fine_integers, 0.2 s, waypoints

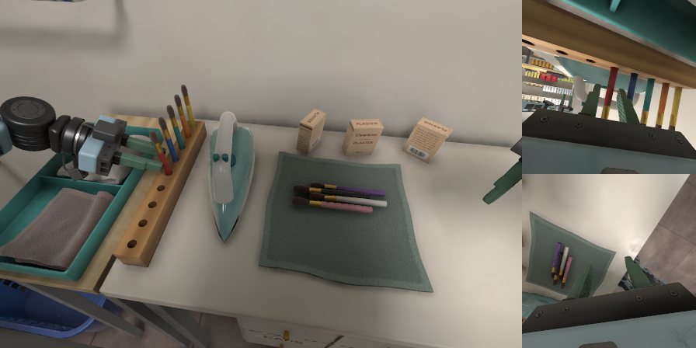R 420 -285 1011, 0 0 -100, -79 -62 0, 56. L 531 277 912, 20 -86 -47, 97 22 0, 30. Base. Head 9 49. Camera 201 12 1280, 65 10 -75, 15 -99 0
42029,-28528,101113,-28241,13698,-11,5619,53085,27679,91239,13492,16903,-8104,3012,0,0,0,1515,8485

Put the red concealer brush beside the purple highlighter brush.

42007,-28517,101136,-28243,13698,-5,5619,53104,27010,91101,13491,16896,-8110,3012,-3,-56,0,1545,8487
